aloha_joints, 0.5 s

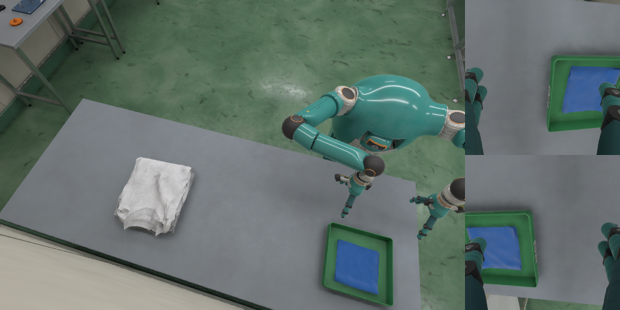R joints 115 66 -67 111 -81 96 72, 481 -145 211, 14 -1 -99, -99 1 -14, 126, tips 0 -75 146, 12 74 146, -12 74 146. L joints 114 64 -64 110 -82 97 72, 483 139 212, 14 0 -99, 99 0 14, 126, tips 0 76 146, 12 -75 147, -12 -74 147. Torso joints 410. Base. Camera 940 -493 1218, -46 -12 -88, -28 96 1
[1.982, 1.124, -1.118, 1.916, -1.429, 1.696, 1.256, 1.00, 0.000, 0.076, 0.146, 0.012, -0.075, 0.147, -0.012, -0.074, 0.147, 2.015, 1.149, -1.168, 1.930, -1.411, 1.671, 1.260, 1.00, 0.000, -0.075, 0.146, 0.012, 0.074, 0.146, -0.012, 0.074, 0.146, 0.410, 0.000, 0.000, 0.000]

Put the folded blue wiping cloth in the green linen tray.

done
